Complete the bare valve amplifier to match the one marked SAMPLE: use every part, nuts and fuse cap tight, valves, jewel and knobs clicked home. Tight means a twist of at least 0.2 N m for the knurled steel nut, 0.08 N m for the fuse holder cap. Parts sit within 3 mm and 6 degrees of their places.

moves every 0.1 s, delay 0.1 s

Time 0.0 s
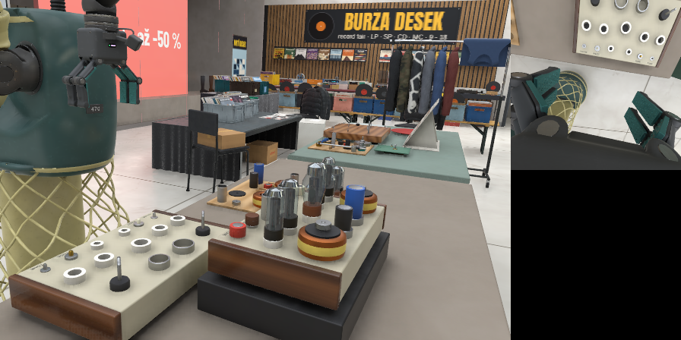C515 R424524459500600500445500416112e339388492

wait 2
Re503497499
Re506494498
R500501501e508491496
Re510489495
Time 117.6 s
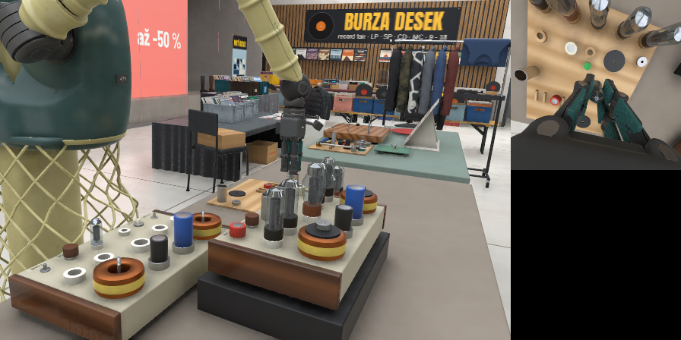C515 R529572540501600500458501409018e462419512

R464495459
R463495459
R463496459
R463496459500499501500e481485471
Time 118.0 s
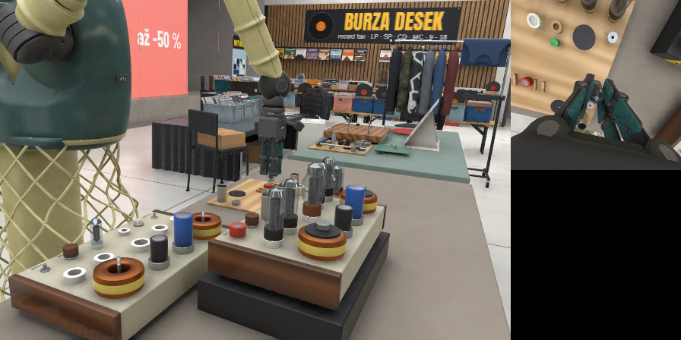C515 R513570522501600500458501409018e454410501

R464496458e480487470
R465496458e479487472
R464496458e478488473
R464496459e478488474
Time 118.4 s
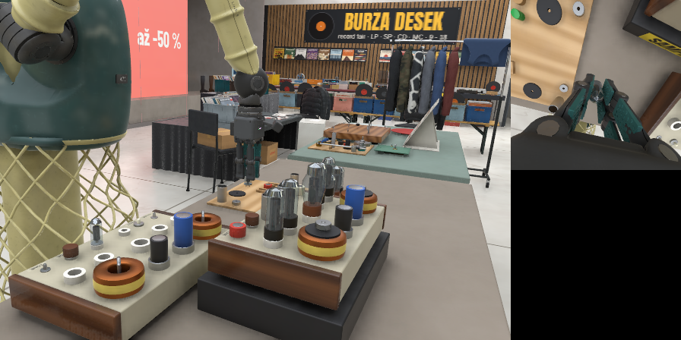C515 R497569505500600501459501409018e445404489

R464497459499499500500e478489475
R464497459
R463497459
R463496459
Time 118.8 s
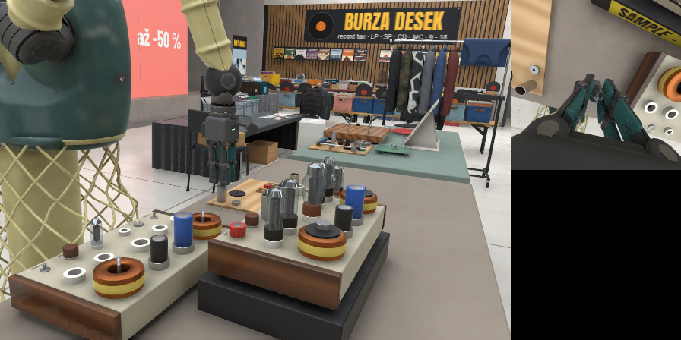C515 R481567487501600500460501408018e434399477

R463496459
R463496459
R464496460500499501500e468495470
R465496460e466497470
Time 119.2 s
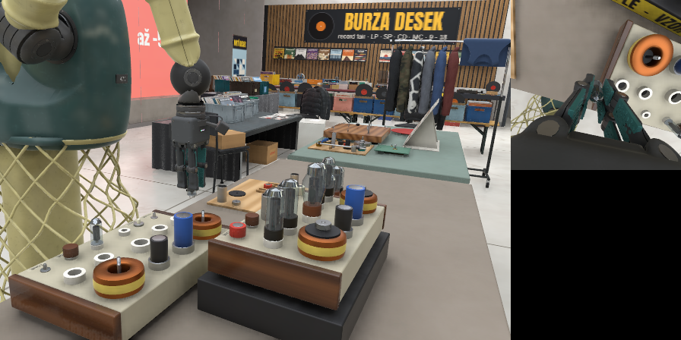C515 R465566470501600500460501408018e422396466

R466496461e466497474
R468496465e468497478
R471499468e473499480
R475502471e479502483
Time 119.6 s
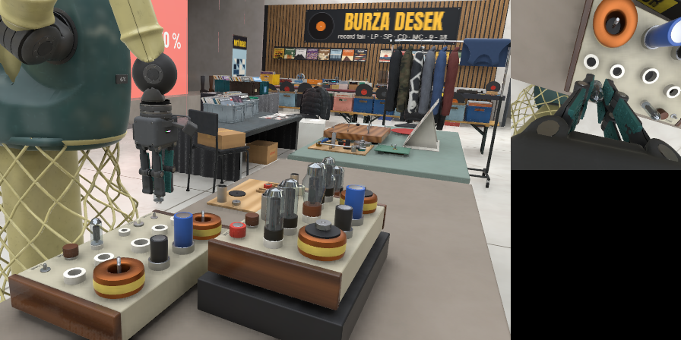C515 R449564454500600501461501408018e406394454

R480507476e487504486
R483510480e494506489
R488512486e502507493
R492512491e506507496
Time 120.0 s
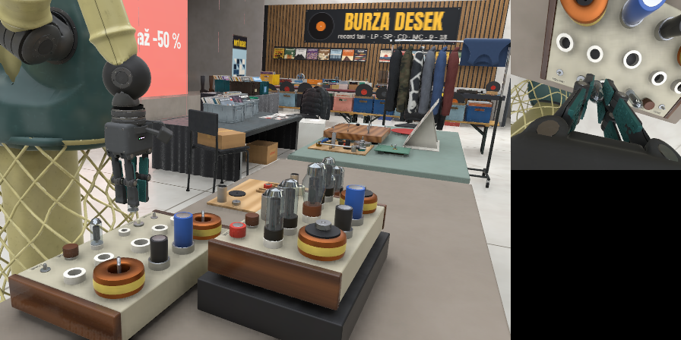C515 R440567443500600501461501408018e398396447

R496510496499499500500e509506499
R498507499
R499504500
hold
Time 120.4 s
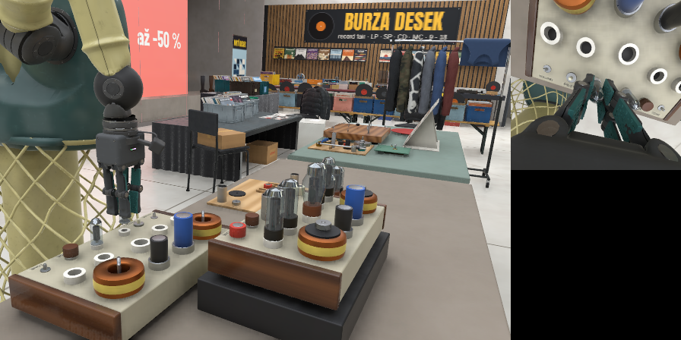C515 R437572440500600500462500408018e401399445

hold
hold
hold
R500499501
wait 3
R500502501
R499505502
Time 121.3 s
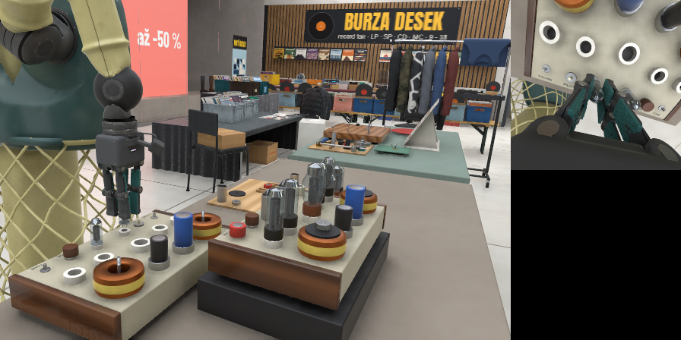C515 R437572440500600500462500408018e402399445

R499506501
R500505501
R500503501
R500501501
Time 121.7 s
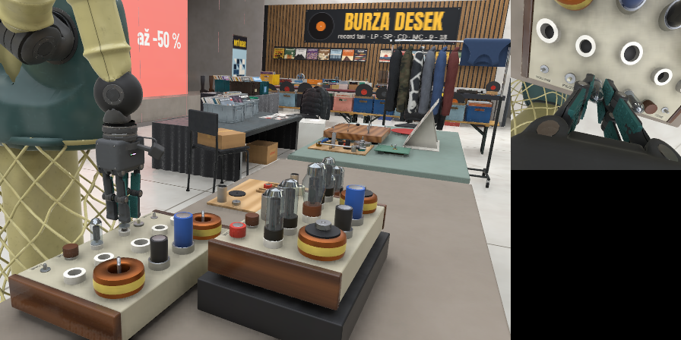C515 R437574441500600500461500408018e404401446

hold
hold
R500503501
R501505501
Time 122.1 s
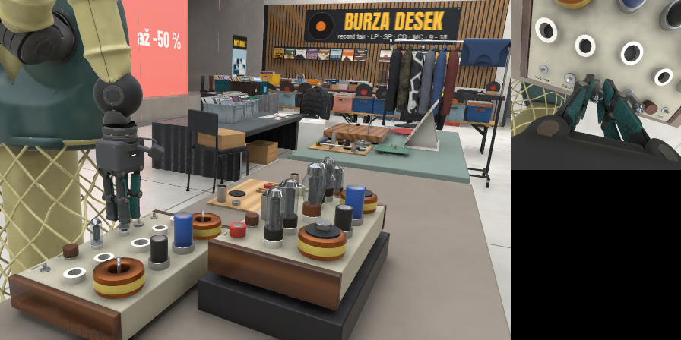C515 R437574441500600500462500408017e405401446

R501507501
R501509500
R500509500
R500509500
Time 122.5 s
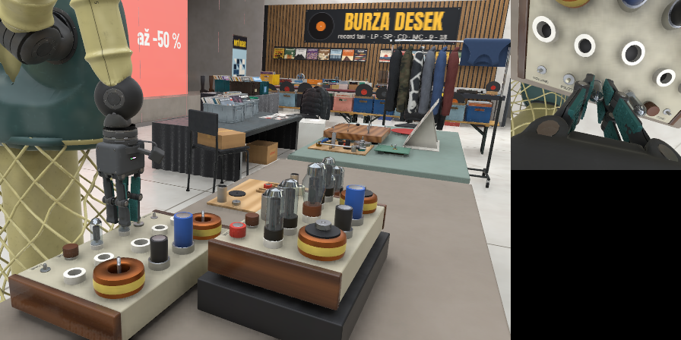C515 R437576441500600500462499408017e407402446

hold
hold
R500506500
R500502500
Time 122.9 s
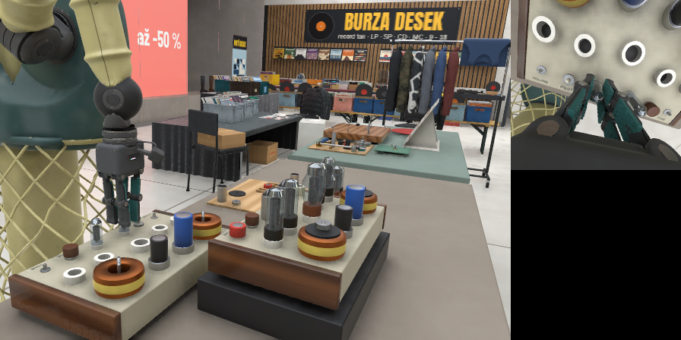C515 R437576441500600500462500408017e407402446

R500500500
hold
R500499501
hold
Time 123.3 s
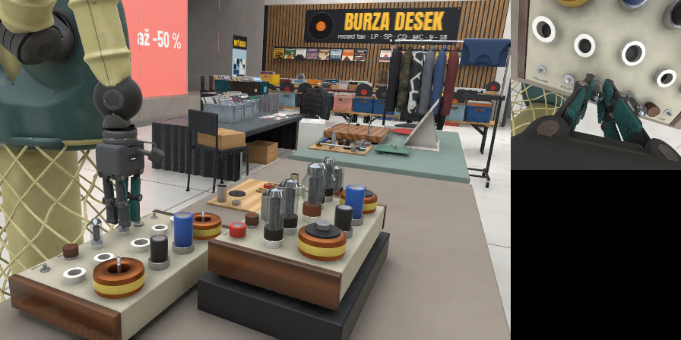C515 R437576441500600500462500408017e406402445

hold
R500499501500500500515
hold
hold
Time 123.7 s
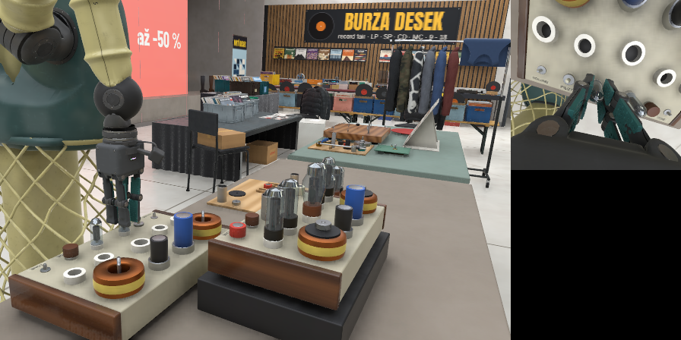C515 R437576441500600500462500408024e407402446

R500500500
hold
hold
hold
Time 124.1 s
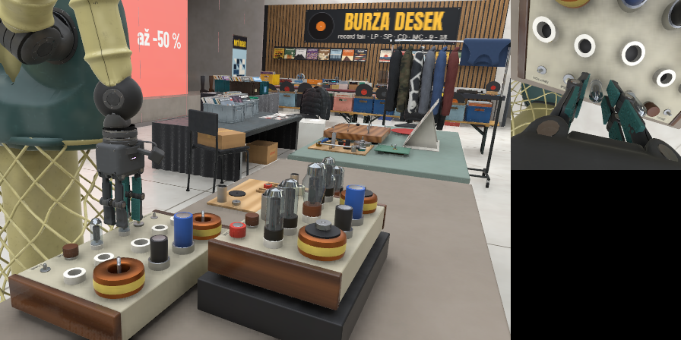C515 R437576441500600500462500408033e407402446

R500493501
R500486500
R500477500
R501471502
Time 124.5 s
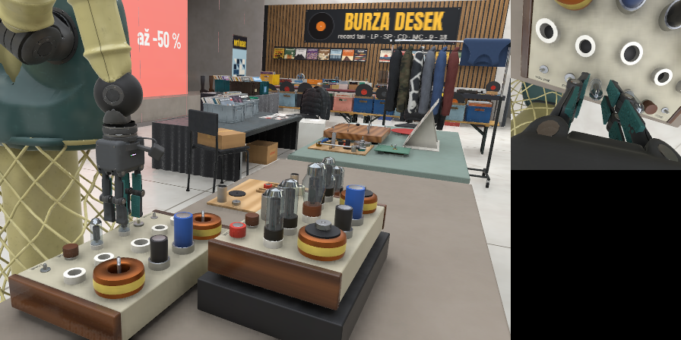C515 R437573441500600500462500408033e404400446

R504465509e466479504
R507464518500499500505e471478509
R512474532
R518487545500498500500
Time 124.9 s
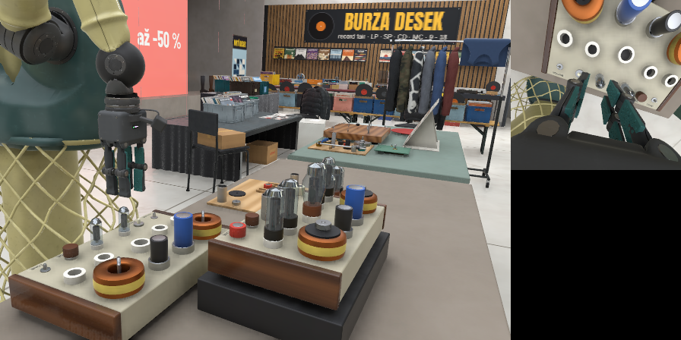C515 R438559444500600500462500407036e391391449

R521500551500497501500
R522507552501497500500
R521511552501497500500
R520511551501497500500e542504536
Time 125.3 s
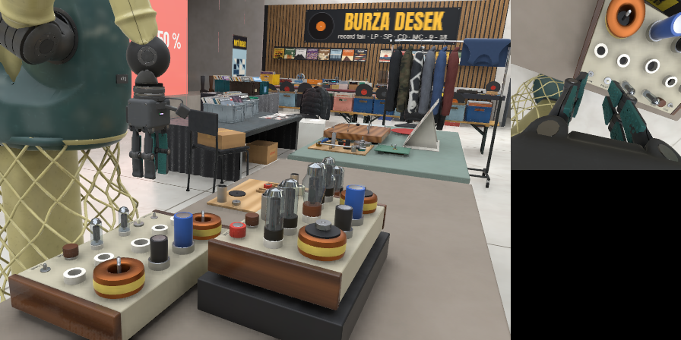C515 R447557464500600499465500406038e405387463

R521511552501497500505e539506537
R522511553501497499504e537507538
R522511552500497499500e535508539
R521511551501497500500e532509539
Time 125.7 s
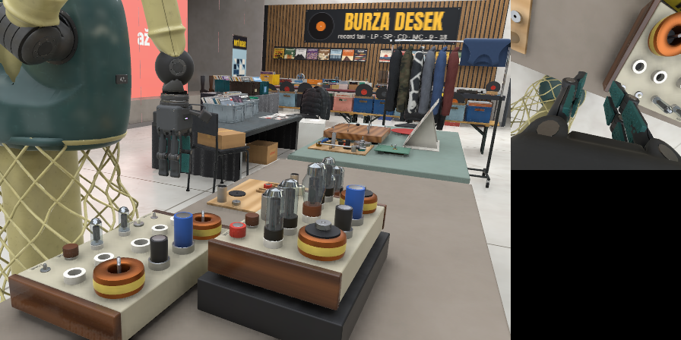C515 R457562486500600500469500405042e424389481

R522511551501497500500e529510539
R522511550501497499500e526511537
R521511551501497499500e524511536
R520511550501497500504
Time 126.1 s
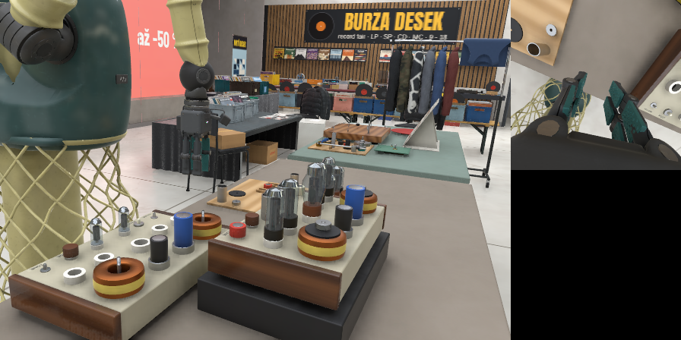C515 R466567508500600499474499404042e437393499

R520512550
R519513546501498499500
R516514540501498499500
R513516533501498500500
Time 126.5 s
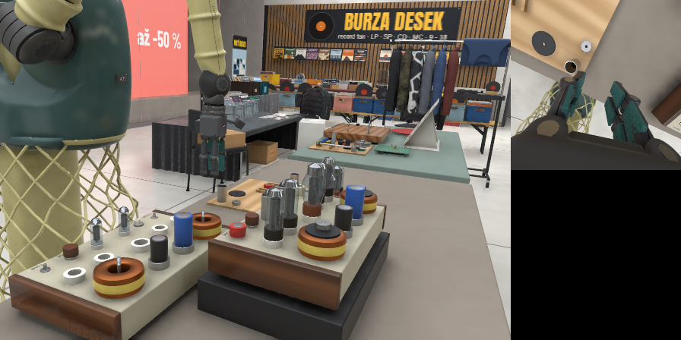C515 R475572528500600500477500403046e447398515

R510518523
R507519515500499499500
R504515509500499499503
R501511505
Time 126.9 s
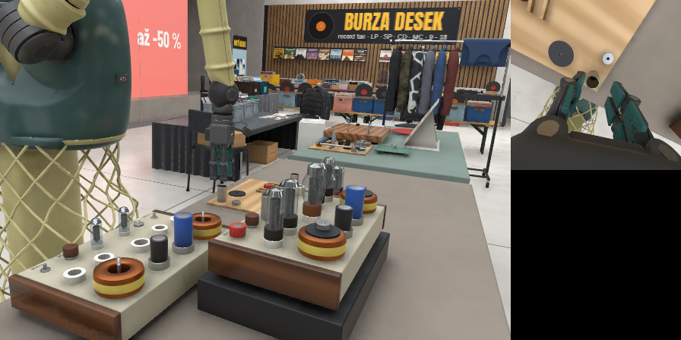C515 R480580539500600500479500402046e454405525

R500505501500500500497
hold
hold
hold
